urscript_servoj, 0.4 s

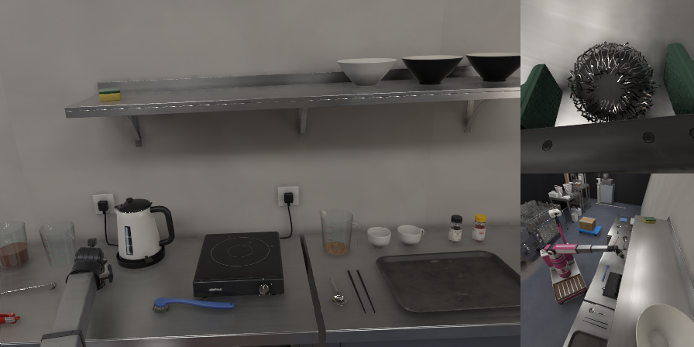R joints -55 99 184 202 12 -61 162, 508 858 25, 22 61 -77, 94 -34 0, 94. Camera 43 -448 804, 66 68 -32, 70 -71 -4
servoj([-0.9543, 1.7302, 0.184, 0.202, 0.2018, -1.0585, 2.8325])
rq_move(0)

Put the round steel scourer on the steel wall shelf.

servoj([-0.9537, 1.7300, 0.184, 0.202, 0.2053, -1.0601, 2.8265])
rq_move(22)
